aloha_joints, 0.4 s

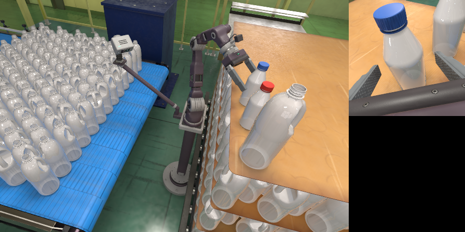R joints -24 -35 12 92 25 64 -16, 261 206 1423, 49 71 -50, 82 -57 0, 110. Camera 998 10 1862, -71 -10 -70, -23 97 9
[-0.417, -0.608, 0.203, 1.609, 0.428, 1.121, -0.284, 1.00]

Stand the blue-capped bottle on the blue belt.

[-0.389, -0.555, 0.263, 1.627, 0.431, 1.036, -0.280, 1.00]
